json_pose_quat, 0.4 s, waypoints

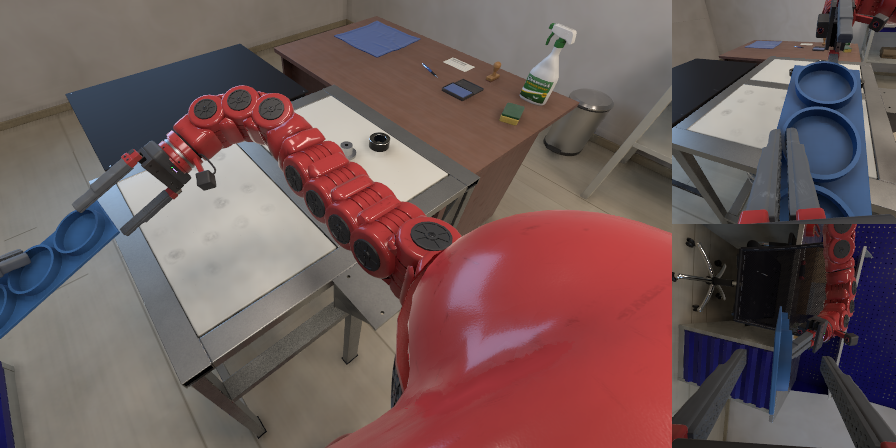R 647 27 262, -9 94 -31, -6 31 95, 80. L 685 171 228, 32 -89 -33, -93 -36 5, 5. Camera 145 -47 666, 50 -40 -77, -62 -78 0
{"right": {"position": [0.647, 0.027, 0.262], "rotation": [0.019, 0.052, -0.809, -0.585], "gripper": 0.080}, "left": {"position": [0.685, 0.171, 0.228], "rotation": [0.346, 0.680, -0.451, 0.463], "gripper": 0.005}}

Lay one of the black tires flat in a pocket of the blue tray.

{"right": {"position": [0.683, -0.036, 0.276], "rotation": [0.013, -0.038, -0.810, -0.585]}, "left": {"position": [0.685, 0.170, 0.228], "rotation": [0.346, 0.680, -0.450, 0.463], "gripper": 0.000}}
